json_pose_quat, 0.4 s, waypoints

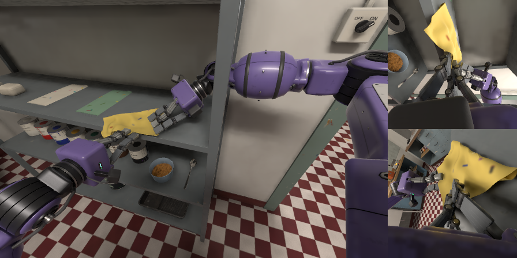R 616 -120 942, 16 82 -55, 40 -56 -72, 0. L 622 -21 934, 70 -70 -17, 12 -12 98, 0. Camera 214 -42 1231, 68 -38 -62, -48 -87 0
{"right": {"position": [0.616, -0.120, 0.942], "rotation": [0.445, -0.867, -0.145, -0.169], "gripper": 0.000}, "left": {"position": [0.622, -0.021, 0.934], "rotation": [0.594, 0.708, 0.293, 0.246], "gripper": 0.000}}

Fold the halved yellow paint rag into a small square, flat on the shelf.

{"left": {"position": [0.622, -0.021, 0.927], "rotation": [0.594, 0.707, 0.293, 0.246], "gripper": 0.001}}
